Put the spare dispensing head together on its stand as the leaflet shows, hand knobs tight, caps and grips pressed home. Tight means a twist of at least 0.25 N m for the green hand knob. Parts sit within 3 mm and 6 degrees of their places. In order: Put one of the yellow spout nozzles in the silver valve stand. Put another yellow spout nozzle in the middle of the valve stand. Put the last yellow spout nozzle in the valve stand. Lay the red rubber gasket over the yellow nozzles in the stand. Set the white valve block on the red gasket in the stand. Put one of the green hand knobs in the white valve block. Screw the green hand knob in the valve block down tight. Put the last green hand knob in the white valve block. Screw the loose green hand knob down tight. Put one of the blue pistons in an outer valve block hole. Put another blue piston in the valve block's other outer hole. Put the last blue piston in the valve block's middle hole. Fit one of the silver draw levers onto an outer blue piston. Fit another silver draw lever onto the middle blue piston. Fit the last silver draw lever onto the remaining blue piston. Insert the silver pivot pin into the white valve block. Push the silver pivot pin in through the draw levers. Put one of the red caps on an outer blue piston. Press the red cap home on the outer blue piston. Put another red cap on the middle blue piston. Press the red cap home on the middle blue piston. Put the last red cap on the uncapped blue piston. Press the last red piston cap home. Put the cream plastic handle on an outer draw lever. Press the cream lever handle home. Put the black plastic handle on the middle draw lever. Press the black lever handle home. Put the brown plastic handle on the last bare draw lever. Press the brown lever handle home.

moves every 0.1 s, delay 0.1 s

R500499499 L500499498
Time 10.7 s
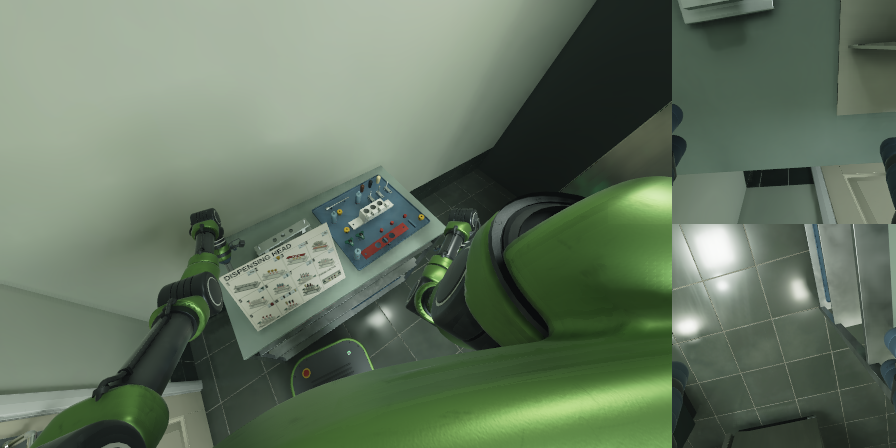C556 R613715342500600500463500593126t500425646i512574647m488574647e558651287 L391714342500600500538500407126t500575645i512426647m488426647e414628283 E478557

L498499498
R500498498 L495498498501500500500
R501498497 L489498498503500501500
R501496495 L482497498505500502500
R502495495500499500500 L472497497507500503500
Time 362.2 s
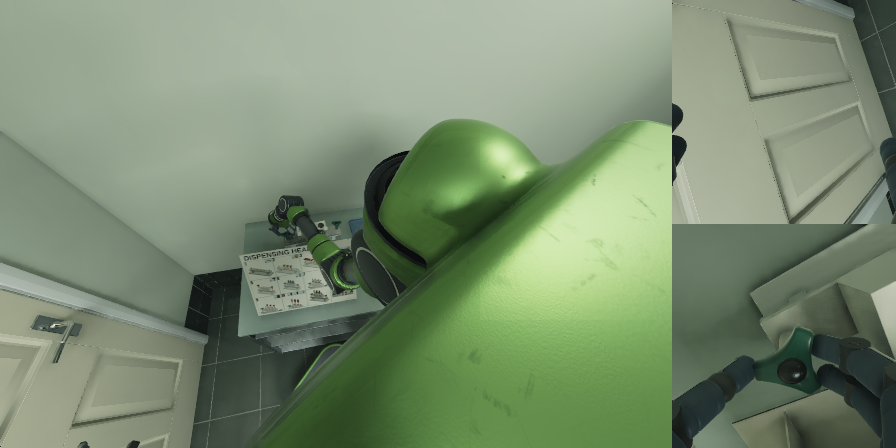C555 R442719392500600500598500478037t500473645i512525647m488529647e507650316 L360702213435571527565571473126t500575645i512426647m488426647e471656199 E448555

R500498500501525500500
R500498500501525500500
R500498500501524500500
R501498500500523501500
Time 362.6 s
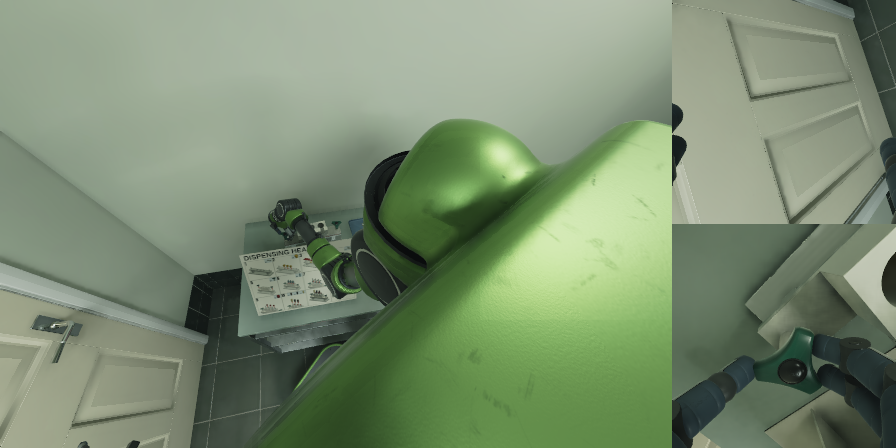C555 R442719393500600500588500453037t500473645i512525647m488530647e507651314 L360702213435571527565571473126t500575645i512426647m488426647e471657199 E448555

R501498499500519500500
R501498499500514500500
R500498499501509500500
hold
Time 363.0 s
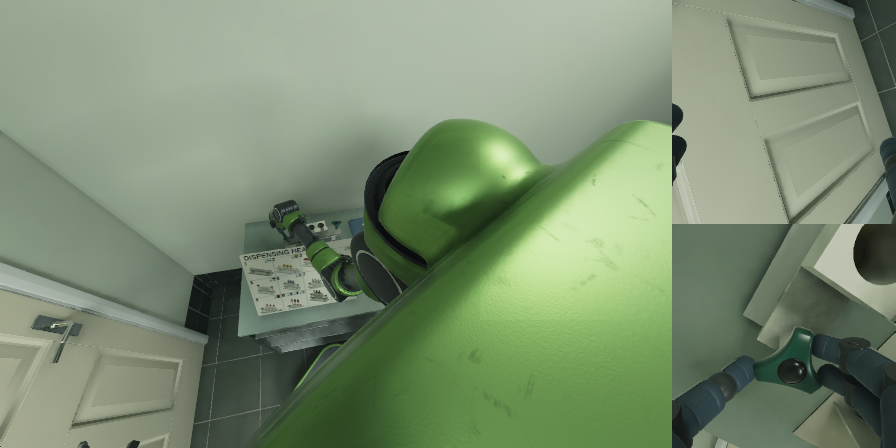C555 R442719393500600500577500436037t500473645i512525647m488530647e507651313 L360702213435571527565571473126t500575645i512426647m488426647e471657199 E448555

hold
R500498498500501500500
hold
Rt500514496i500488496
Rt500507498i500494498m500493498
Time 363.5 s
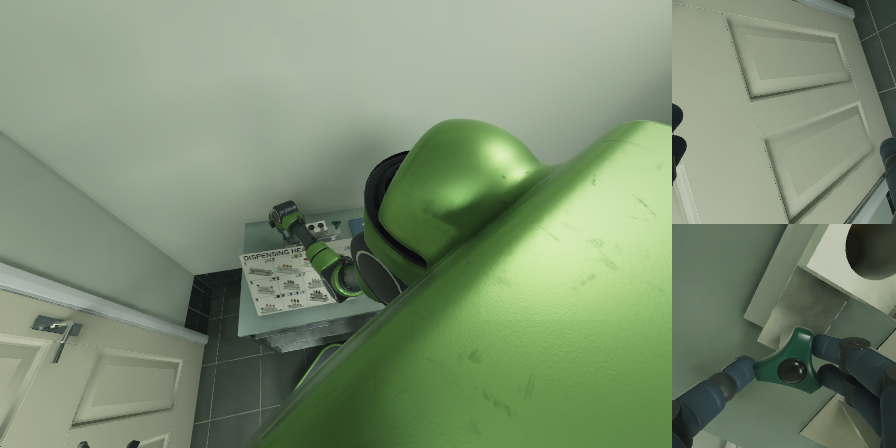C555 R442719393500600500575500434037t500473645i512525647m488530647e507652313 L360702213435571527565571473126t500575645i512426647m488426647e471657199 E448555

Rt500500499i500500501m500499500
Rt500499500i500502500m500501500
Rt500497500i500503500m500503500
Rt500496500i500503499m500503499
Rt500492500i500508499m500506499
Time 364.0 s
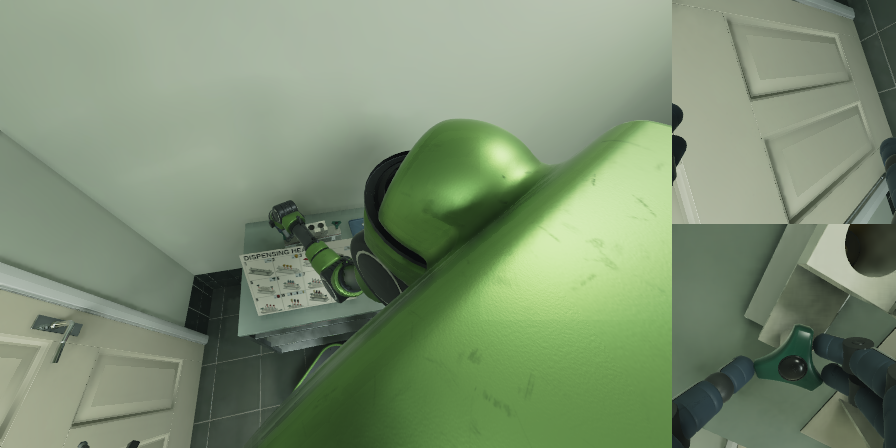C555 R442718393500600500575500434044t500470645i512528647m488534647e507652313 L360702213435571527565571473126t500575645i512426647m488426647e471657199 E448555

Ri500507500
Rm500502500
Rm500499500
hold
hold
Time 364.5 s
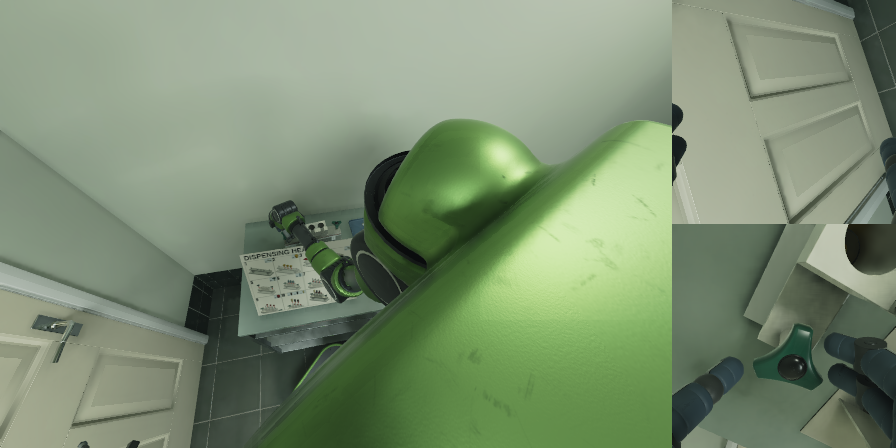C555 R442719393500600500575500434055t500464645i512535647m488536647e507652313 L360702213435571527565571473126t500575645i512426647m488426647e471657199 E448555

Rm500499500
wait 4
R501500500
hold
hold
hold
R501495499
R501490498
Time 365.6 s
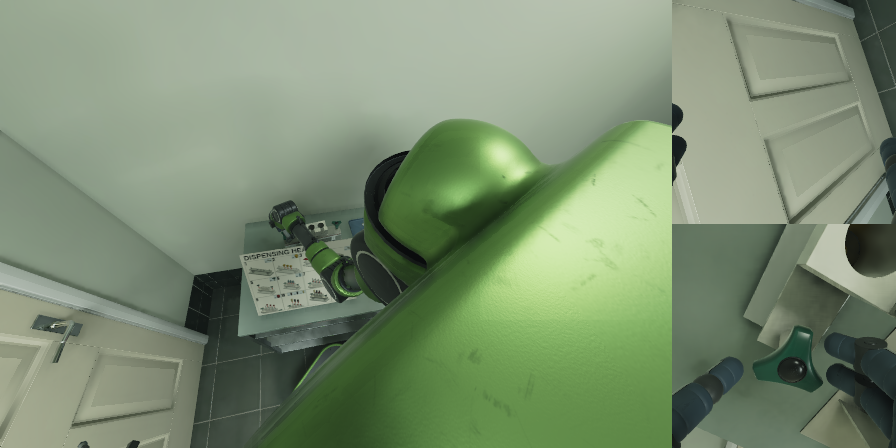C555 R442719393500600500575500434055t500464645i512535647m488536647e507652313 L360702213435571527565571473126t500575645i512426647m488426647e471657199 E448555

R501487499
R501486499500499500500
R500488499500493500500
R500490499500487500500
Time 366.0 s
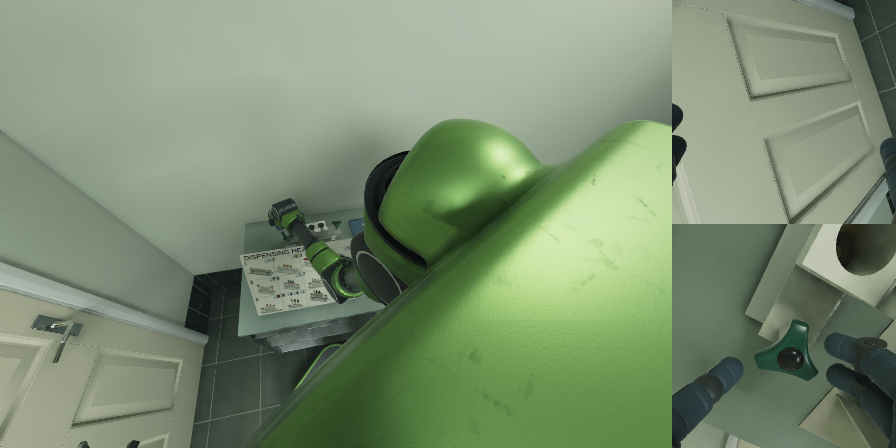C555 R442715393500600500576500435055t500464645i512535647m488536647e508652312 L360702213435571527565571473126t500575645i512426647m488426647e471657199 E448555

R500492500500481500500
R501495500500478500500
R501498499500477500500
R501499498500476500500
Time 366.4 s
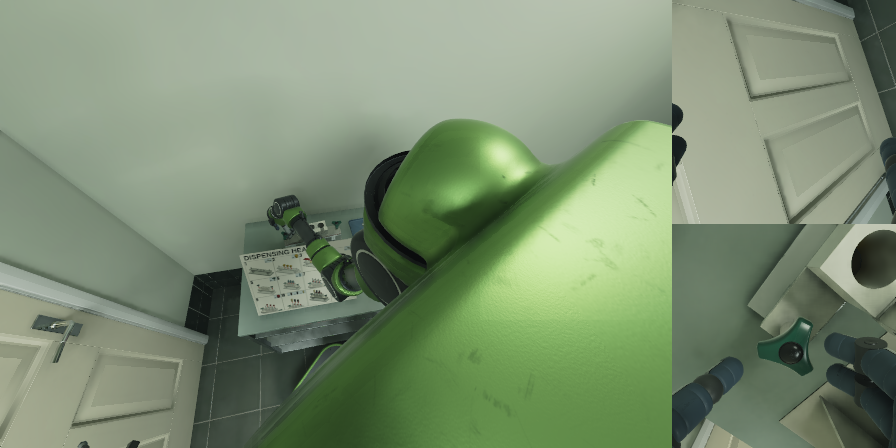C555 R442713393500600500589500454055t500464645i512535647m488536647e508651314 L360702213435571527565571473126t500575645i512426647m488426647e471657199 E448555

R501499498500476500500
R501499499500476500500
R501499499500476500500
R501499499499476501500
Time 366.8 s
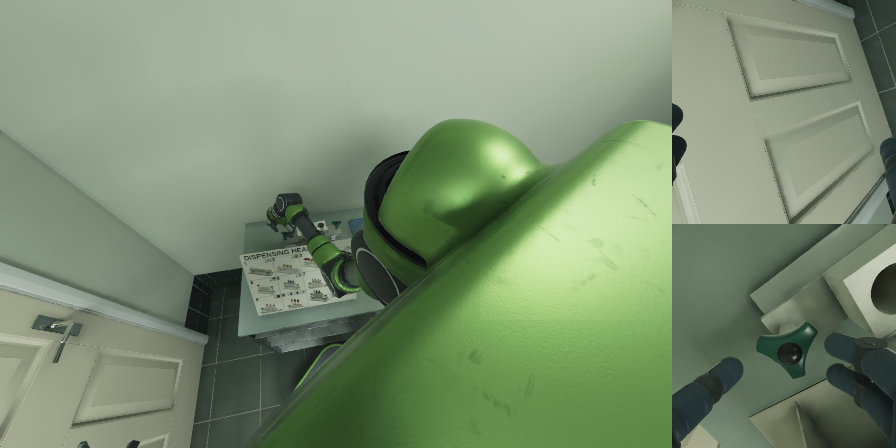C555 R442713393501600501598500479055t500464645i512535647m488536647e507650317 L360702213435571527565571473126t500575645i512426647m488426647e471657199 E448555

R501499498499476501500
R500499498499476500500
R500499498500476500500
R500499498500476500500
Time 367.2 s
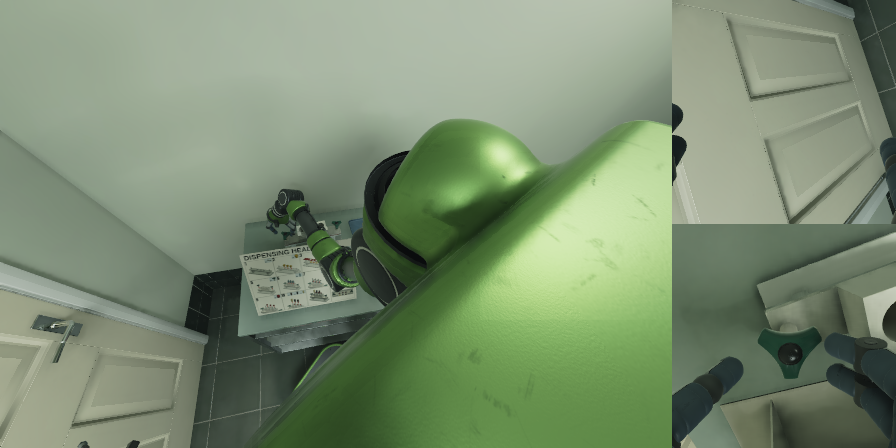C555 R442713392500600500600500507055t500464645i512535647m488536647e506649320 L360702213435571527565571473126t500575645i512426647m488426647e471657199 E448555

R501499498500476500500
R501499497500476500500
R501499498500476500500
R501499499500476500500
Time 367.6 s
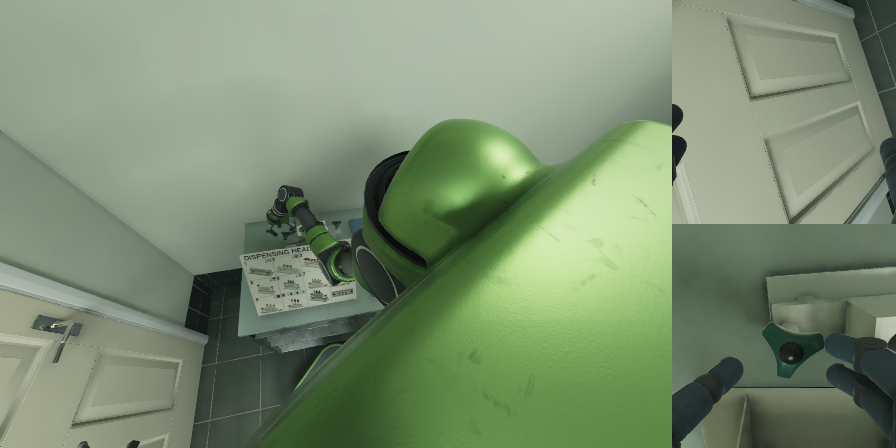C555 R442713392500600501594500533055t500464645i512535647m488536647e504647324 L360702213435571527565571473126t500575645i512426647m488426647e471657199 E448555

R501499499499476500500
R501499499499476500500
R502499498499476500500
R502499498500477500500
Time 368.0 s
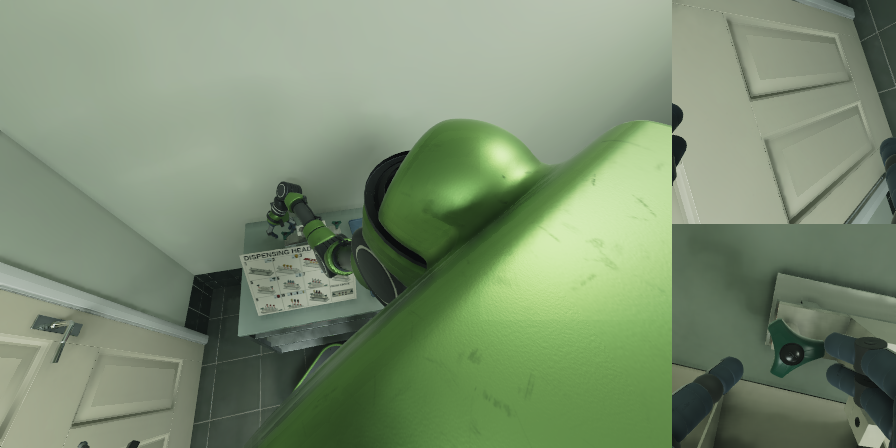C555 R442713391500600500582500558055t500464645i512535647m488536647e501644329 L360702213435571527565571473126t500575645i512426647m488426647e471657199 E448555

R502499498500477500500
R501498498500476500500
R502499498500476500500
R502499498500476500500
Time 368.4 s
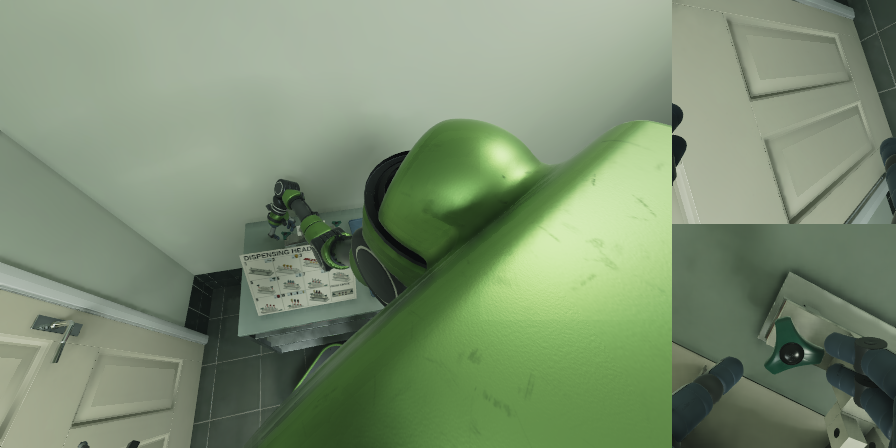C555 R443713391500600500563500577055t500464645i512535647m488536647e499641332 L360702213435571527565571473126t500575645i512426647m488426647e471657199 E448555

R502499498500476500500
R502499499500476500500
R502499499499476500500
R502500499499476499500
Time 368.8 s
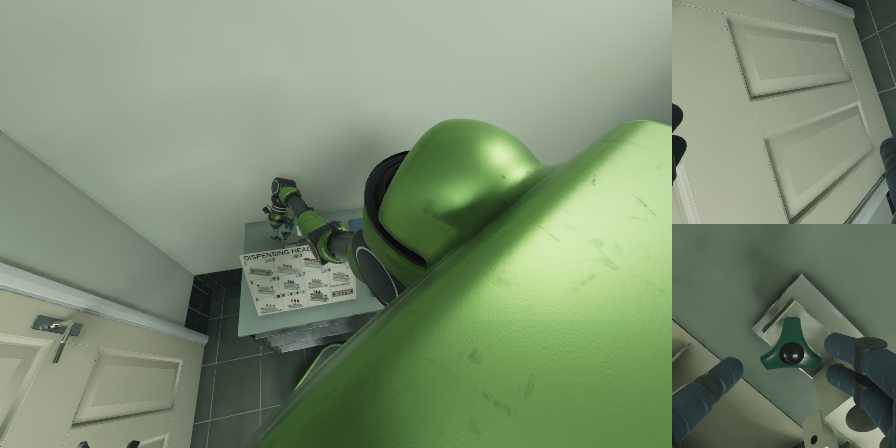C555 R444713391500600500540500592055t500464645i512535647m488536647e496637336 L360702213435571527565571473126t500575645i512426647m488426647e471657199 E448555

R501500499500476499500
R501502499500477500500
R502505499500481500500
R502507500500485500500
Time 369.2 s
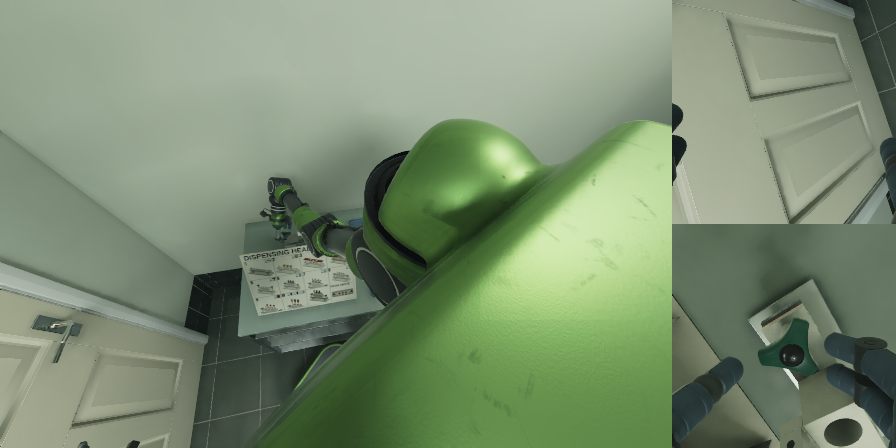C555 R444714391500600500515500599055t500464645i512535647m488536647e492633339 L360702213435571527565571473126t500575645i512426647m488426647e471657199 E448555

R501509499
R501509499
R501509498
R501508498
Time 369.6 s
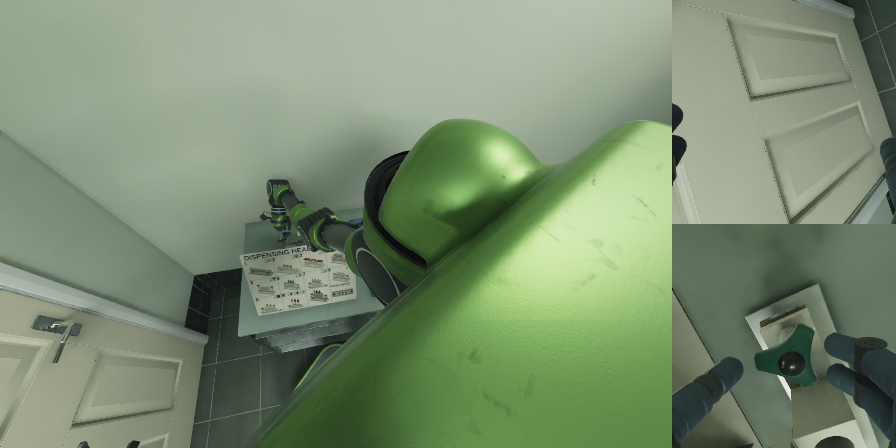C555 R444717391500600500508500600055t500464645i512535647m488536647e490631341 L360702213435571527565571473126t500575645i512426647m488426647e471657199 E448555

R501505498
hold
hold
Rt500504500i500496500m500496500
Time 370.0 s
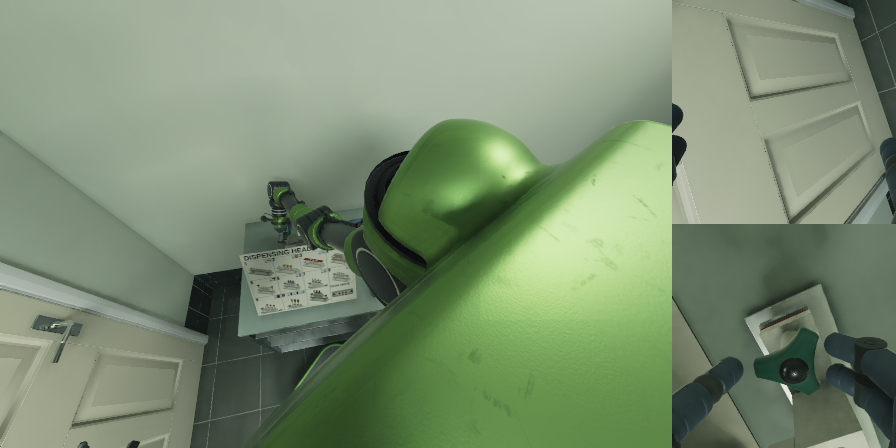C555 R444719391500600500508500600054t500464645i512535647m488536647e490630342 L360702213435571527565571473126t500575645i512426647m488426647e471657199 E448555

Ri500495500m500495500
Rt500505500i500495500m500495500
R501499499t500504500i500495500m500495500
Rt500504500i500495500m500495500
Rt500504500i500495500m500495500
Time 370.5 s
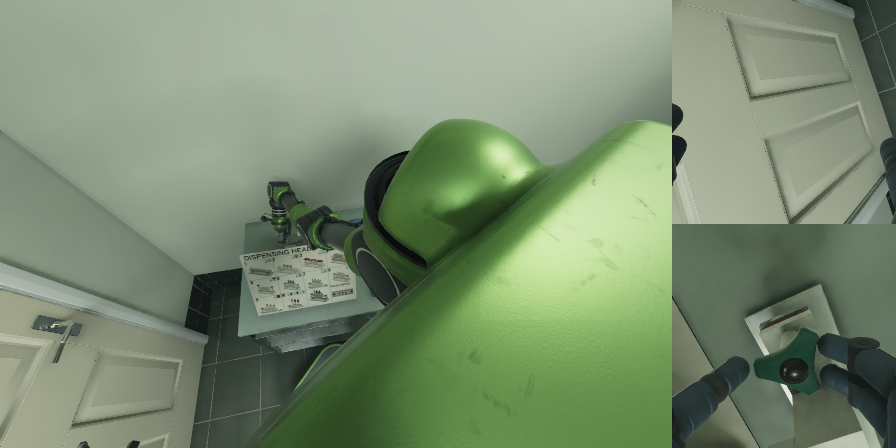C555 R444719391500600500508500600044t500469645i512529647m488531647e490630342 L360702213435571527565571473126t500575645i512426647m488426647e471657199 E448555

Rt500504501i500499500m500501500
Rt500504501m500501500
Rt500504499i500495499m500496499
Rt500513495i500487496m500487497
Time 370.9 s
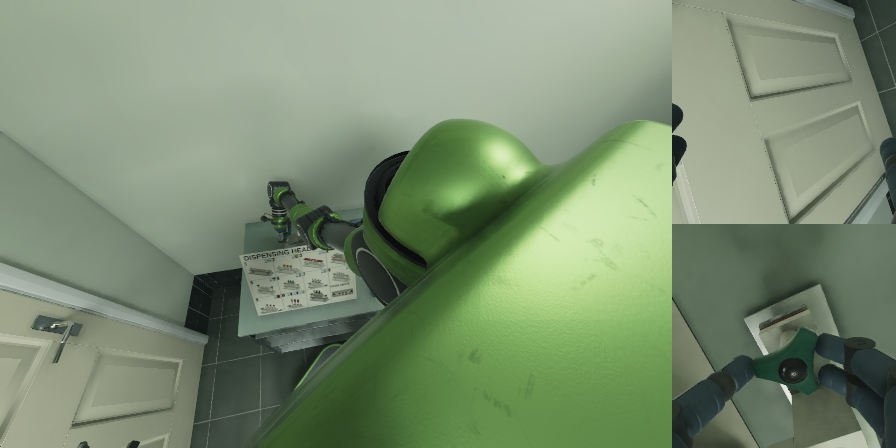C555 R444719391500600500508500600039t500473646i512529647m488530647e490630342 L360702212435571527565571473126t500575645i512426647m488426647e471657199 E448555

Rt500521491i500479493m500480494
Rt500523491i500477493m500478494
Rt500523491
hold
hold
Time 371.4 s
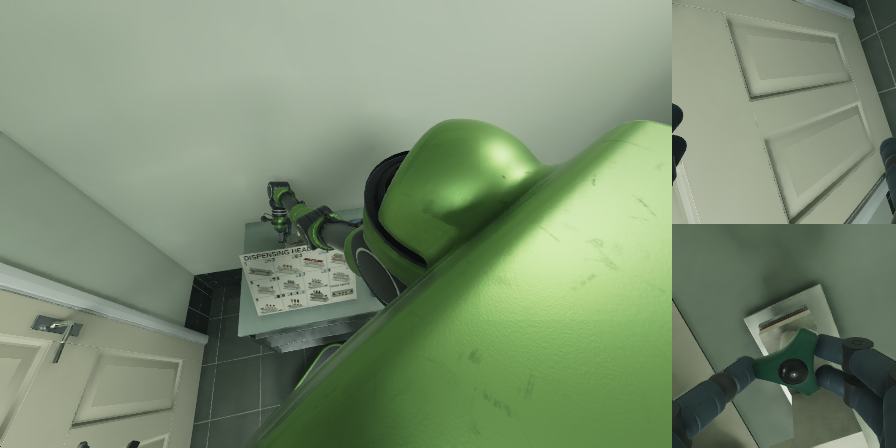C555 R444719391500600500508500600036t500474644i512527646m488528646e490630341 L360702212435571527565571473126t500575645i512426647m488426647e471656199 E448555

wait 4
R500497498500502500500
R500497498500506500500
R500497498500513500500t500524491i500478493m500478494
R499497498500519500500
R499497498500523500500
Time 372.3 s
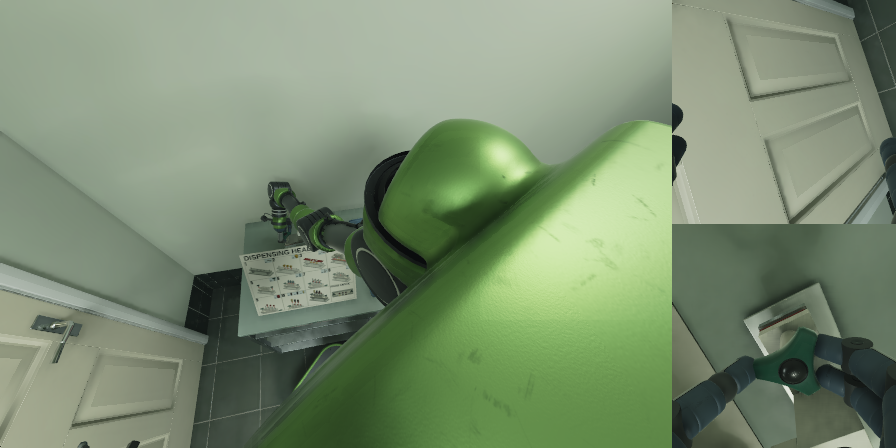C555 R444719391500600500516500599036t500474644i512526646m488529647e492632340 L360702213435571527565571473126t500575645i512426647m488426647e471657199 E448555

R499497498500525501500
R499497498500526501500
R499497498500525501500
R499497498500521500500
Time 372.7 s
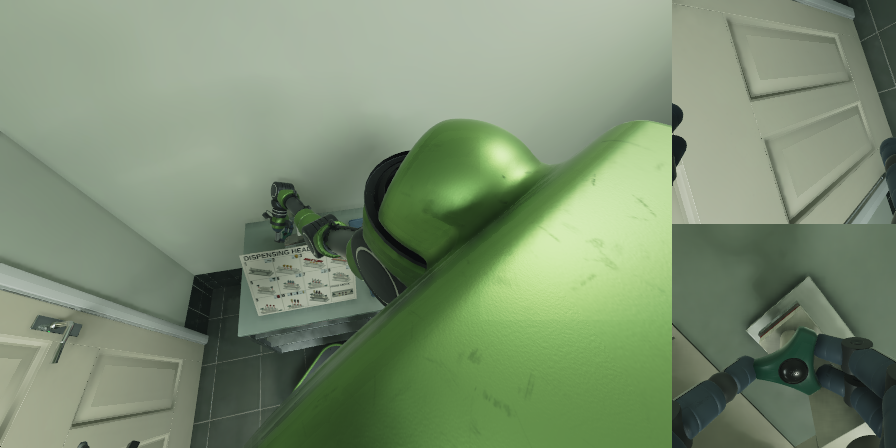C555 R443719390500600500541499591036t500475644i512526646m488529647e495637336 L360702212435571527565571473126t500575645i512426647m488426647e471656199 E448555

R500497498500516500500
R500497498
hold
hold
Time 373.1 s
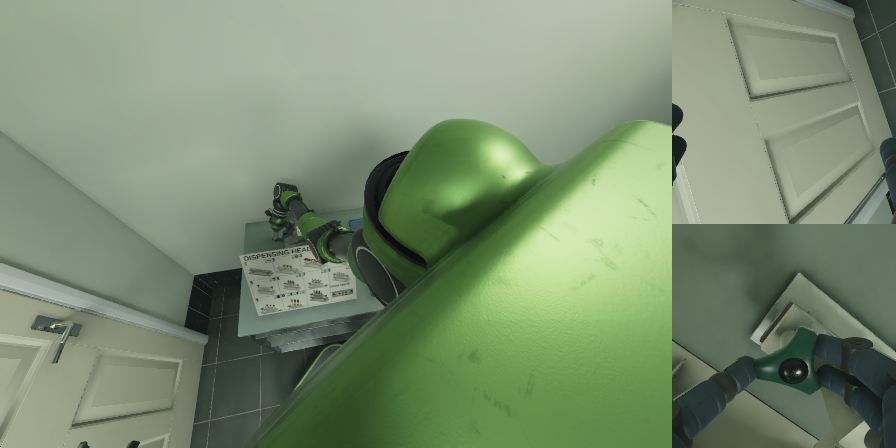C555 R439722387501600500556499583036t500475644i512526646m488529647e493641330 L355705210435571528565571472126t500575645i512426647m488426647e466660195 E448555

hold
R500497498500504501500
R499497498500507501500
R499497498500513501500
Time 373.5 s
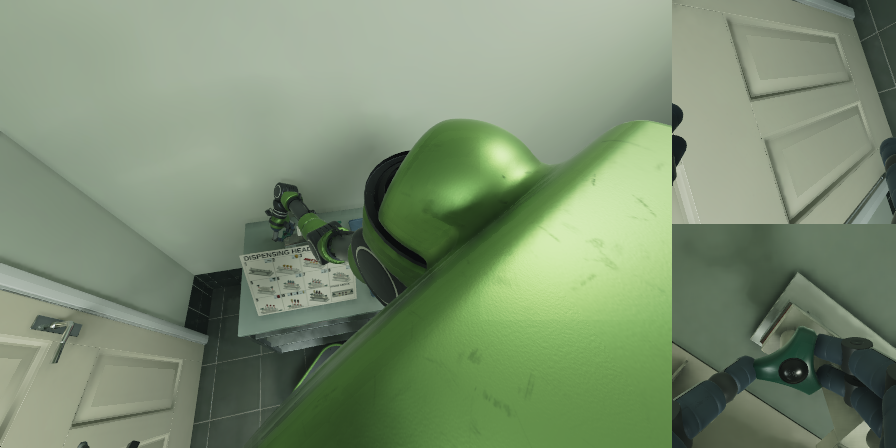C555 R439722387500600500558500581036t500475644i512526646m488529647e493642330 L355705210435571528565571472126t500575645i512426647m488426647e466660195 E448555

R499496499500518500500
R498496499500522500500
R498497499500523500500
R499497499500520501500
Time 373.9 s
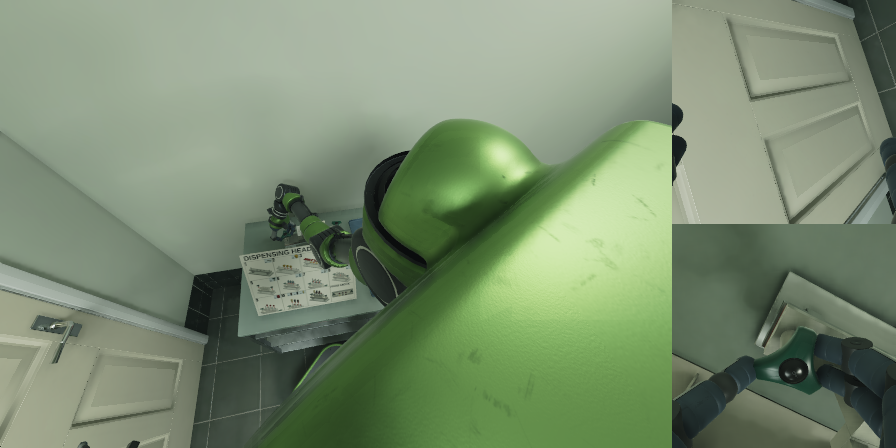C555 R439722387501600500573499568036t500475644i512526646m488529647e495644327 L355705210435571528565571472126t500575645i512426647m488426647e466660195 E448555

R500497499500515501500
R500497499
hold
Rm500476492
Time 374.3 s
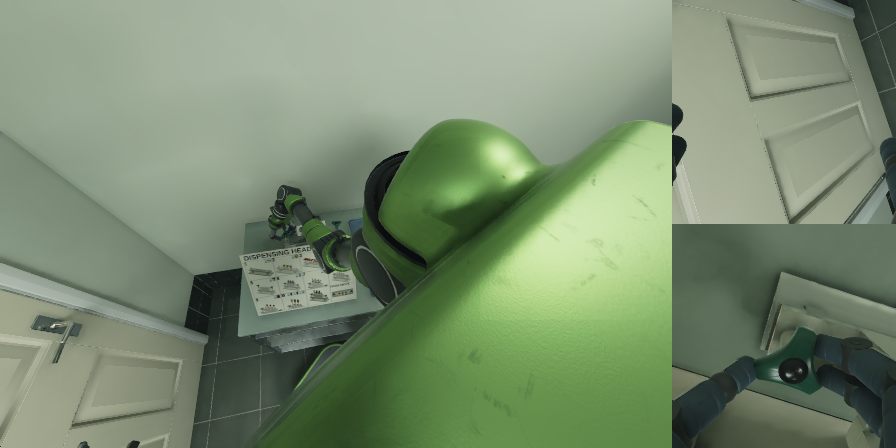C555 R443719391501600500580500560036t500475644i512526646m488529647e501643329 L360702212435571527565571473126t500575645i512426647m488426647e471656199 E448555

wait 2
Rt500512496i500489497m500488497
Rt500501500i500500501m500500501
Rt500499500i500501500m500501500
Rt500497500i500502500m500502500
Rt500496500i500503499m500503499
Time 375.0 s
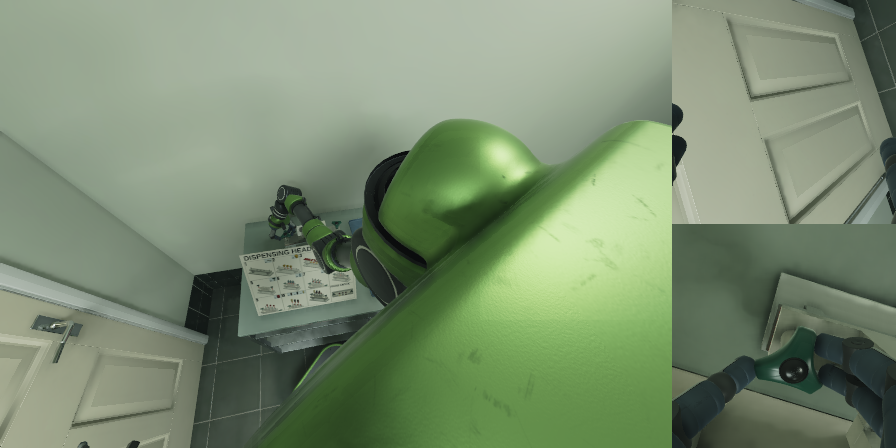C555 R442719391500600500581500559040t500473645i512528647m488532647e501643329 L360702212435571527565571473126t500575645i512426647m488426647e471656199 E448555

Rt500495500i500505499m500503499
Rt500495500
Ri500503500
Rt500498501m500499500
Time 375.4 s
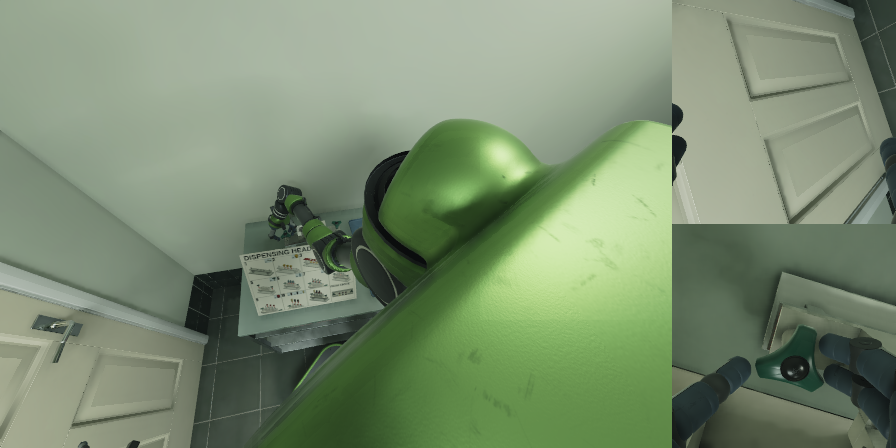C555 R442718391500600500581500559049t500468645i512533646m488535647e501643329 L360702213435571527565571473126t500575645i512426647m488426647e471657199 E448555

hold
hold
Rm500499500
hold
R501500500
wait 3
